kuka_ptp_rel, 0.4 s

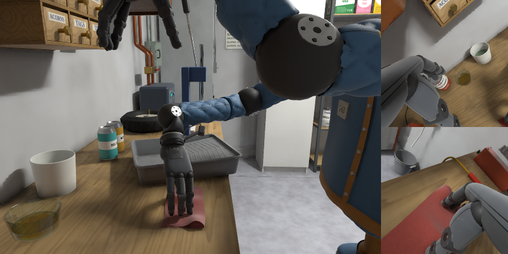R joints 64 8 -64 57 89 -73 -68, 529 19 19, 2 3 -100, -26 97 2, 84, tips 17 -4 124, 28 94 127, 6 98 124, -17 98 121. L joints 88 15 -38 86 41 -116 39, 582 138 394, 0 0 -100, -100 0 0, 96, tips 17 13 122, 29 -106 123, 6 -107 125, -18 -107 121. Torso joints 424. Camera 460 645 365, 7 -97 -24, -100 -7 -1

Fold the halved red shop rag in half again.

R: PTP_REL {A1 -0.29, A2 -0.36, A3 0.03, A4 -1.09, A5 -0.06, A6 0.23, A7 -0.90}
R: GRIP(79.4)
R: SET_thumb({thumb_x 0.1, thumb_y 7.5, thumb_z 0.8})
R: SET_index({index_x 0.3, index_y 0.8, index_z 0.8})
R: SET_middle({middle_x 0.0, middle_y -1.8, middle_z 0.0})
R: SET_ring({ring_x 0.4, ring_y -3.4, ring_z -0.1})
L: PTP_REL {A1 0.02, A2 -0.03, A3 -0.04, A4 -0.25, A5 -0.03, A6 0.15, A7 -0.11}
